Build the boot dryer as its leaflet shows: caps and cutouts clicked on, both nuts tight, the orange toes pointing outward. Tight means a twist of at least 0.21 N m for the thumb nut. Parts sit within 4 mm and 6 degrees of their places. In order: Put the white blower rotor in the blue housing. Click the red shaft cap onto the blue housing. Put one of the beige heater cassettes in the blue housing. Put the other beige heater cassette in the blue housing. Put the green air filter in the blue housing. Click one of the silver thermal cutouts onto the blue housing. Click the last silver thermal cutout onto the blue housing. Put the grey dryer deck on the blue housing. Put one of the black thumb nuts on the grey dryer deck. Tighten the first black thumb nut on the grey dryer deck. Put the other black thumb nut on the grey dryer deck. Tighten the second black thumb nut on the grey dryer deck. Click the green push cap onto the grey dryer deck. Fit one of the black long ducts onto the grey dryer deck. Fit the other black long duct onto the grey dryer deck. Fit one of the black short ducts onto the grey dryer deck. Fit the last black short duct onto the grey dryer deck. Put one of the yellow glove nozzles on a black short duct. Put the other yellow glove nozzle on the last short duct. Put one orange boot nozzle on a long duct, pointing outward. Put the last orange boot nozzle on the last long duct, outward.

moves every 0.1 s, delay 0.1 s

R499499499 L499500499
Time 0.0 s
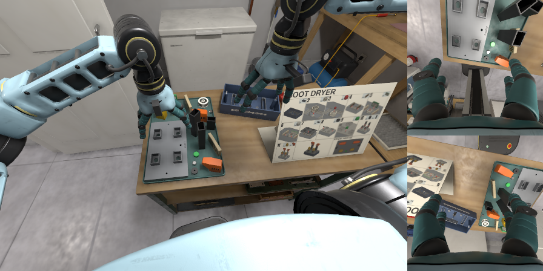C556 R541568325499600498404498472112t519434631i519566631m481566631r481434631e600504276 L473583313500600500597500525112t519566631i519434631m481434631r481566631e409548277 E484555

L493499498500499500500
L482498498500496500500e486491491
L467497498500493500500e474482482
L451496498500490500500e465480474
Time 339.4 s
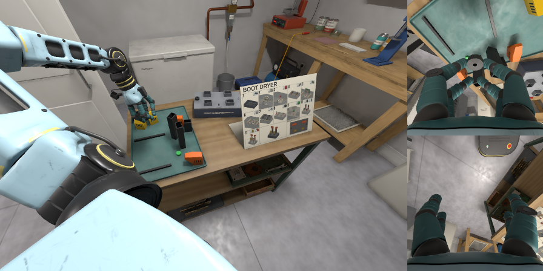C549 R604570244497600500425498567112t519434631i519566631m481566631r481434631e594506169 L445598363526596497513500599023t519519631i519480631m481490628r481511628e409515297 E542548

L498498503501495500500
hold
hold
hold
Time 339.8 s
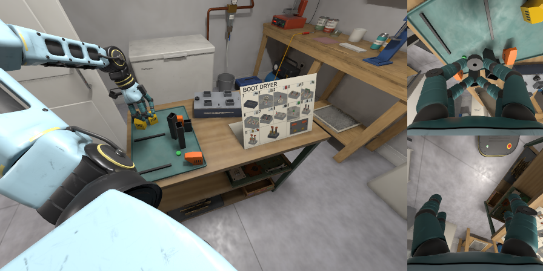C549 R604570244497600500425498567112t519434631i519566631m481566631r481434631e594506169 L444597365526596499507499600023t519519631i519480631m481490628r481510628e410514298 E542548

hold
B505499500
B514498500
Lm500499500r500501500 B525497500
B535497500
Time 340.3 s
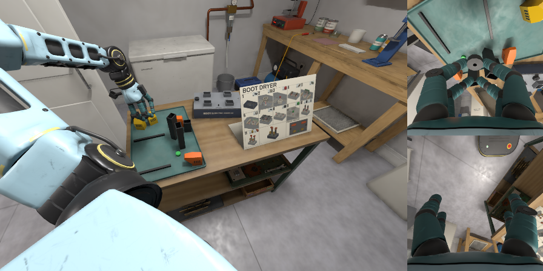C548 R605570245498600500425498567112t519434631i519566631m481566631r481434631e596506170 L444597365527596499506499600023t519519631i519480631m481490628r481510628e411515299 E542548

B544496500
B551495500
Li500510497m500501500r500499500 B556494500
Lt500494498i500511497m500502500r500498500 B559493499
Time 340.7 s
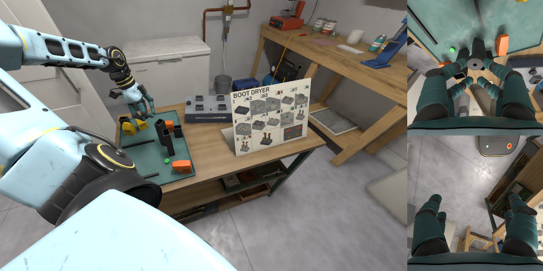C549 R604570244498600500425498567112t519434631i519566631m481566631r481434631e595506169 L444597365526596499507499600023t519519631i519480631m481489628r481511628e410514298 E542548

Lt500493498 B561493499
B561493500
Lt500494498i500510497r500501500 B559494500
Lt500495498i500509497m500498500 B555494500
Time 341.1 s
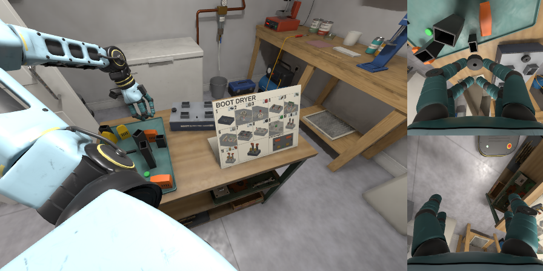C549 R604570244497600500425498567112t519434631i519566631m481566631r481434631e594506169 L444597365526596499507499600022t519519631i519480631m481491628r481510628e410514298 E542548

Lt500496499i500508498m500497501r500503501 B549495500
Li500507498r500503501 B541495500
Lt500494499i500509497m500499500r500501500 B532497500
Lt500493498i500511496m500502499r500498499 B522498500
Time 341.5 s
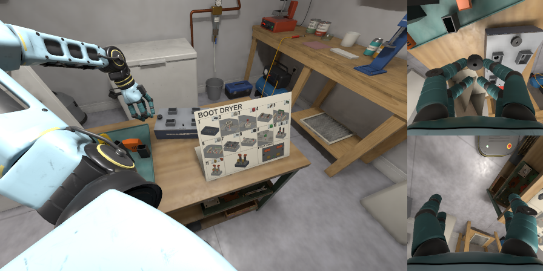C549 R604570244497600500425498566112t519434631i519566631m481566631r481434631e593506168 L444598364526597499506499600023t519519631i519480631m481489629r481512629e409514296 E542548

B512499500
Lt500494498i500510497
Li500509497m500500501r500500501
Lm500499500r500501500
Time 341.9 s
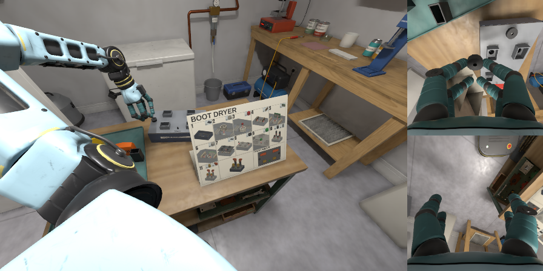C549 R604570244497600500425498566112t519434631i519566631m481566631r481434631e594506168 L443597364526596499506499600022t519519631i519480631m481490628r481510628e409514296 E542548

Lt500495498
Li500508497m500499500r500501500
hold
Lt500493498i500511496m500502499r500498499
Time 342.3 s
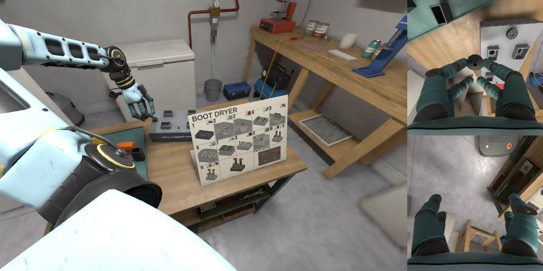C549 R604570244497600500425498567112t519434631i519566631m481566631r481434631e594506169 L444597365526596499507499600023t519519631i519480631m481489628r481511628e410514298 E542548

Lt500492498i500512496m500503499r500497499
hold
hold
hold
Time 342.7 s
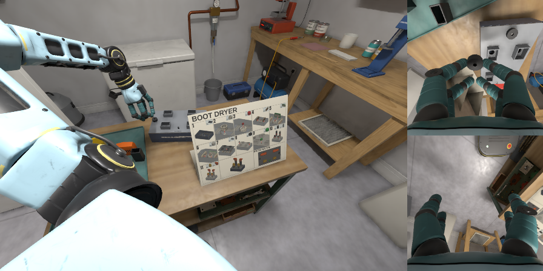C549 R604570244498600500425498567112t519434631i519566631m481566631r481434631e594506169 L444597365526596499507499600022t519519631i519480631m481491628r481509628e410514298 E542548

L504501502500496500500
L509502504500491500500
L516504508500484500500
L522506511500479500500t500494498i500511497m500499500r500501500
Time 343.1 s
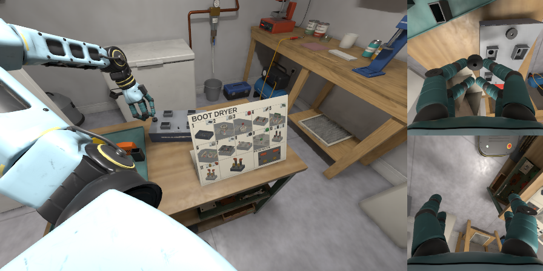C549 R604570244497600500425498567112t519434631i519566631m481566631r481434631e594506169 L445598365526596500503499600022t519519631i519480631m481492628r481509628e410514298 E542548

L526507513500475500500
L528508513501474500500
L528508513501473500500
L529507513501474500500
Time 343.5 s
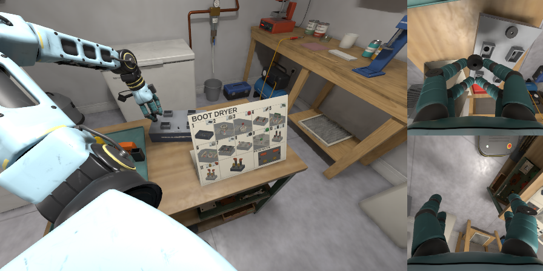C549 R604570244498600500425498567112t519434631i519566631m481566631r481434631e594506169 L452600370525597506479500598022t519519631i519480631m481491628r481509628e414513302 E542548

L529507514501473499500t500492498i500512496m500501500r500499500
L530507514501474499500
L530508514501473499500
L530507514501474500500t500493498
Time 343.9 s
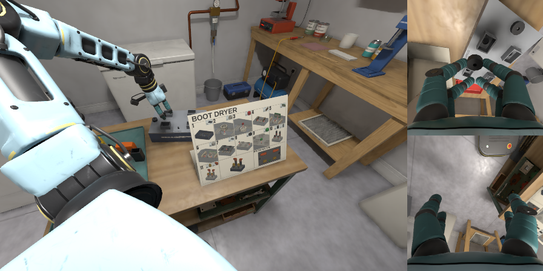C549 R604570244498600500425498567112t519434631i519566631m481566631r481434631e594506169 L461603375522597513452499588022t519519631i519480631m481492628r481509628e421510308 E542548

L529508513500473500500t500494498i500511497m500499500r500501500
L529507514500474500500i500510497m500498501r500502501e533496519
L529508514501473499500t500495498i500509497e528501519
L529507514501474499500m500498501r500502501e525505518
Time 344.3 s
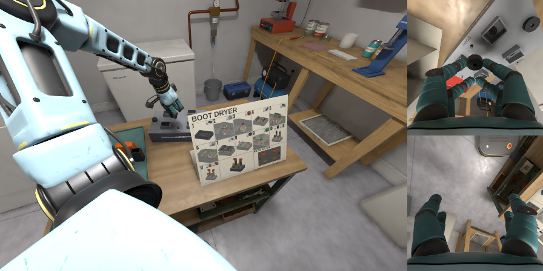C549 R604570244498600500425498567112t519434631i519566631m481566631r481434631e594506169 L470606379517597519429499571022t519519631i519480631m481491628r481509628e432507314 E542548

L528508514501474499500t500495499e525507518
L528508514501474499500t500494499i500511497m500501500r500499500e526509518
L529509514501473500500t500493498i500512496m500502499r500498499e527511518
L530509515501473500500e527513519
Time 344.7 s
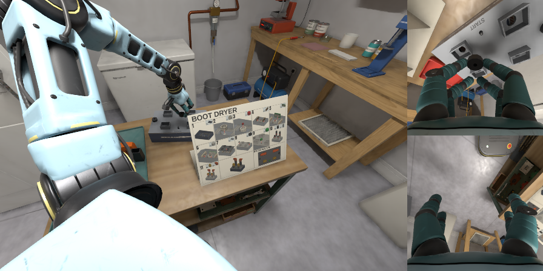C549 R604570244498600500425498567112t519434631i519566631m481566631r481434631e594506169 L479608384511597523412499548023t519519631i519480631m481490629r481511629e440509320 E542548

L530508515500473499500i500510497m500500499r500499500e527515518
L529508515500474499500t500494498i500509497m500499500r500501500e526516518
L528507514501474499500m500498501r500502501e526518517
L528508514501474500500e525520516
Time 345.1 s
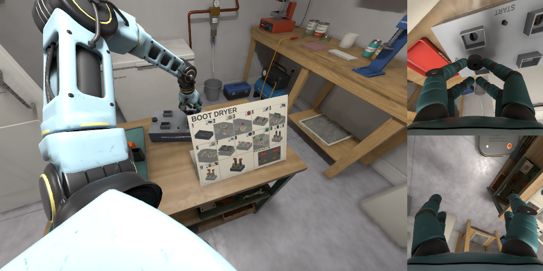C549 R604570244498600500425498567112t519434631i519566631m481566631r481434631e594506168 L487611389504597525402499521022t519519631i519480631m481491628r481509628e448513325 E542548

L527512513501475499500r500501500e527523516
L525517511501476499500e527525515
L519520508501482499500e521524513
L512520504501487499500e516520510
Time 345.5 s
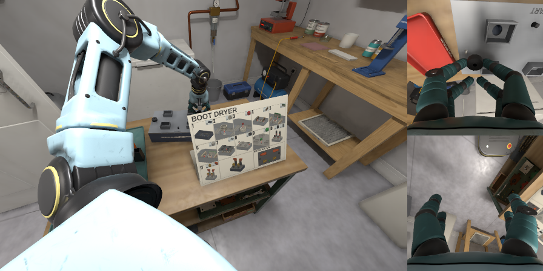C549 R604570244498600500425498567112t519434631i519566631m481566631r481434631e594506168 L496615394497597526400498493022t519519631i519480631m481490629r481511628e457520330 E542548

L506514501i500511497m500501499r500499500e509513506
Lt500493498m500502499
L500502499500499500500r500498500
hold
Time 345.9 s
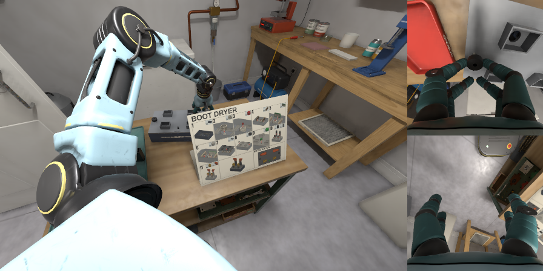C549 R604570244497600500425498567112t519434631i519566631m481566631r481434631e594506168 L499620395494596526402499482022t519519631i519480631m481491628r481510628e460524332 E542548

hold
Lt500494498i500510497m500499500r500501500
Lt500495499i500509498m500498501r500502501
L500500500r500503501
L500501501m500498501
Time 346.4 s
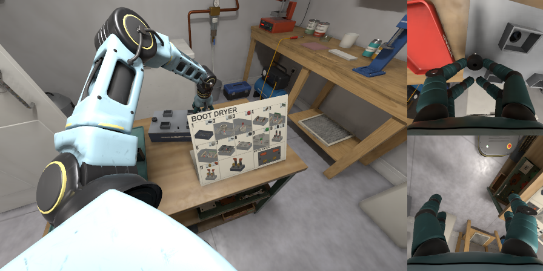C549 R604570244497600500425498567112t519434631i519566631m481566631r481434631e594506168 L499620395494597525402499482023t519519631i519480631m481491628r481510628e460525333 E542548

L500502502i500508497
L500503501t500496499i500507498m500498501r500502501
Li500506498m500497501
Lr500502500
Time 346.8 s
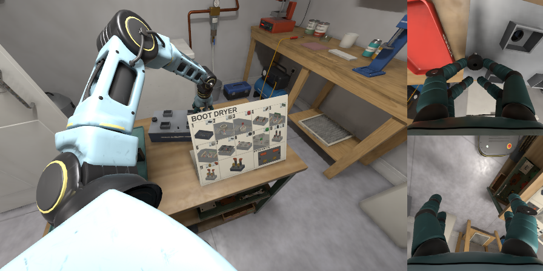C549 R604570244497600500425498567112t519434631i519566631m481566631r481434631e594506168 L499621396494597525402499482023t519519631i519480631m481489629r481512629e461525333 E542548

Lr500502500
Lt500497499i500506498
Lt500496499i500507498r500501500
Lt500495498i500508497m500502499r500498499
Lt500493498i500510497m500503499r500496499
Lm500504499
Lt500492497i500512496m500505498r500495498
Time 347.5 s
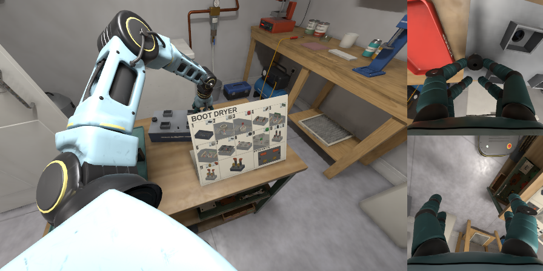C549 R604570244497600500425498567112t519434631i519566631m481566631r481434631e594506168 L499621396494597525402499482022t519519631i519480631m481488629r481513629e461526333 E542548

L499500499t500493498m500503499r500497499
Lt500494498i500510497m500501500r500499500
L499502499m500499501r500501501
L500502499t500495499i500509497m500498501r500502501
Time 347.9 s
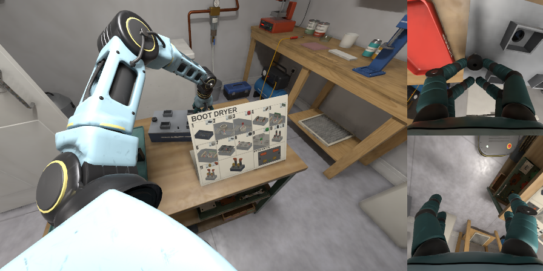C549 R604570244497600500425498567112t519434631i519566631m481566631r481434631e594506168 L499621396494597525402499482022t519519631i519480631m481492628r481509628e461526333 E542548

L500503499m500498501r500502501
L500502499t500496499i500508498m500497501r500503501
L500503499i500507498
Lt500496499i500506499m500497501r500503501
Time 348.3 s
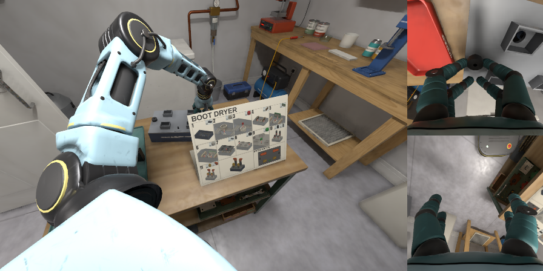C549 R604570244497600500425498567112t519434631i519566631m481566631r481434631e594506168 L499622396494597525402499482023t519519631i519480631m481490629r481511629e462526333 E542548

L500503499
L500503499i500506498m500499500
L500503499
L500503500
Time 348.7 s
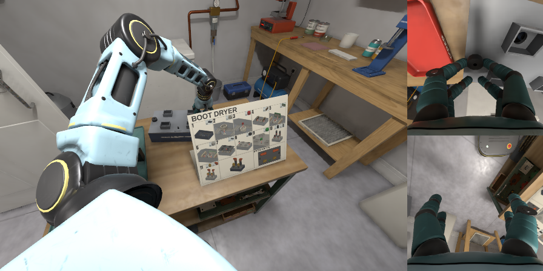C549 R604570244497600500425498567112t519434631i519566631m481566631r481434631e594506168 L499623396494597525402499482023t519519631i519480631m481487630r481513630e462527333 E542548

hold
Lt500494498i500507498m500501499r500499499
Li500508498m500502499r500497499
Lt500493498m500503499
Lt500492498i500510497m500504499r500496499
Li500511497r500496499
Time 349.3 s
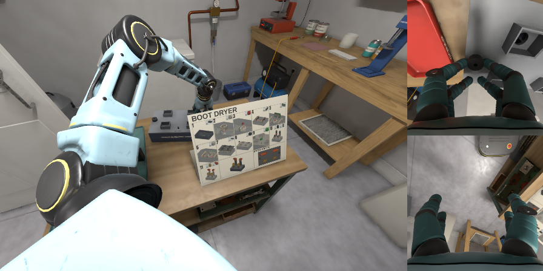C549 R604570244497600500425498567112t519434631i519566631m481566631r481434631e594506169 L499624396494597525402499482022t519520631i519481631m481489629r481512629e462527334 E542548

Lm500503499
Li500510497m500501500r500499499
Lt500490497i500511496m500502499r500498499
Lt500484494i500521491m500511494r500489494
L500501500500501500500t500478490i500530485m500519489r500481489
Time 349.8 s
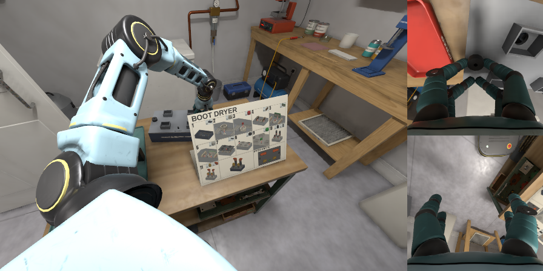C549 R604570244497600500425498567112t519434631i519566631m481566631r481434631e594506169 L499624396494597525402499482022t519520631i519481631m481492628r481508628e462527334 E542548

L501501500500508500500t500478490
L502501500501515500500t500477491i500531485m500518490r500483490
L503501500501522499500t500478491m500517490
L503501500501524499500
